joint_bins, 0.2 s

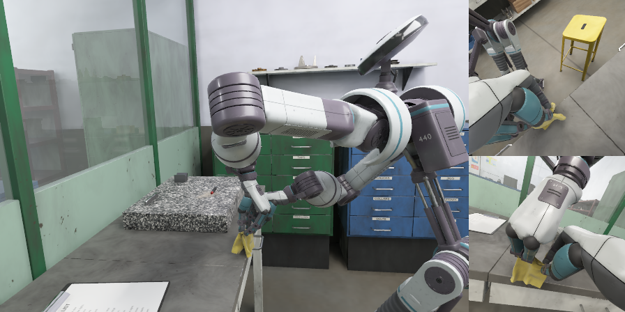R joints 68 -2 -92 118 -7 -81 79, 359 411 918, 16 44 -88, 79 48 38, 0, tips 22 49 153, 26 69 155, 9 56 78. L joints 45 104 -45 139 93 -75 -106, 326 467 936, 27 32 -91, 79 47 40, 0, tips 22 -47 153, 25 -67 154, 9 -56 79. Torso joints 473. Camera -533 1104 1401, 80 -56 -19, -58 -81 -4

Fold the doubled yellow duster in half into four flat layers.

127 130 127 131 127 127 128 1 128 128 128 128 128 128 128 128 128 126 127 126 131 124 130 132 1 128 128 128 128 128 128 128 128 128 128
